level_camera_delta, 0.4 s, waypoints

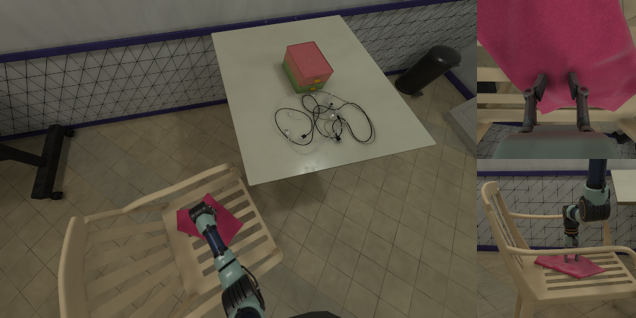R -153 895 28, -1 100 0, -86 -1 -51, 43. Base. Camera 1345, 0 93 36, 100 0 0

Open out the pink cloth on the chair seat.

R597502556501528498499 B500500500
